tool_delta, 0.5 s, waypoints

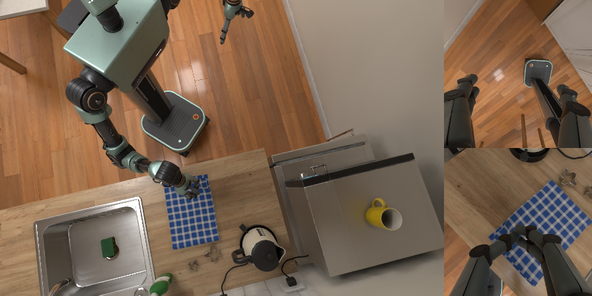R -114 1074 -11, 34 89 -29, -49 -9 -87, 0, tips 0 -6 144, 12 3 146, -12 3 146. L 43 902 668, 0 100 0, -52 0 -85, 126, tips 0 75 145, 12 -74 147, -12 -74 147. Camera 1225, 0 99 17, 100 0 0

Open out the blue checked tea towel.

R482488536502492502539t500478501i500525501m500525501 L500500500
